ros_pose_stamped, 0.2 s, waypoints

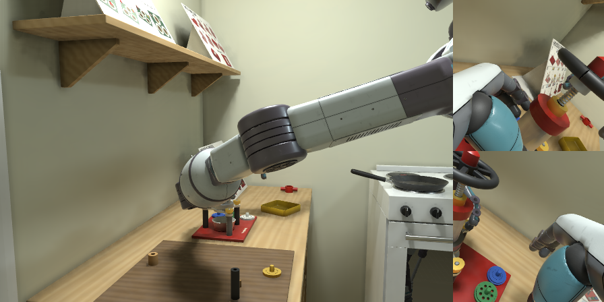R 756 -314 195, 17 4 -98, 96 22 17, 119, tips 21 -14 152, 30 130 154, 6 130 154. L 785 -125 147, -43 -84 -34, -89 46 0, 72, tips 21 -12 153, 30 -104 155, 6 -104 155. Base. Camera 281 1089 457, 37 -92 -12, -93 -37 -1
right_pose: {position: {x: 0.7565, y: -0.3145, z: 0.1953}, orientation: {x: 0.622, y: 0.778, z: 0.068, w: 0.055}}
right_gripper: {position: 0.1190}
right_thumb: {thumb_x: 0.0213, thumb_y: -0.0136, thumb_z: 0.1519}
right_index: {index_x: 0.0299, index_y: 0.1297, index_z: 0.1536}
right_middle: {middle_x: 0.0058, middle_y: 0.1302, middle_z: 0.1545}
left_pose: {position: {x: 0.7852, y: -0.1253, z: 0.1468}, orientation: {x: 0.426, y: -0.699, z: 0.299, w: 0.490}}
left_gripper: {position: 0.0719}
left_thumb: {thumb_x: 0.0210, thumb_y: -0.0117, thumb_z: 0.1535}
left_index: {index_x: 0.0302, index_y: -0.1039, index_z: 0.1548}
left_middle: {middle_x: 0.0057, middle_y: -0.1041, middle_z: 0.1548}
base: {forward: 0.0000, left: 0.0000, turn_left: 0.000}

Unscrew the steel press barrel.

right_pose: {position: {x: 0.7565, y: -0.3144, z: 0.1954}, orientation: {x: 0.622, y: 0.778, z: 0.068, w: 0.055}}
right_thumb: {thumb_x: 0.0213, thumb_y: -0.0134, thumb_z: 0.1520}
right_index: {index_x: 0.0300, index_y: 0.1295, index_z: 0.1536}
right_middle: {middle_x: 0.0057, middle_y: 0.1301, middle_z: 0.1545}
left_pose: {position: {x: 0.7852, y: -0.1258, z: 0.1458}, orientation: {x: 0.426, y: -0.699, z: 0.300, w: 0.490}}
left_gripper: {position: 0.0660}
left_thumb: {thumb_x: 0.0210, thumb_y: -0.0147, thumb_z: 0.1535}
left_index: {index_x: 0.0302, index_y: -0.0999, index_z: 0.1548}
left_middle: {middle_x: 0.0057, middle_y: -0.0996, middle_z: 0.1548}
base: {forward: -0.0001, left: -0.0001, turn_left: 0.000}
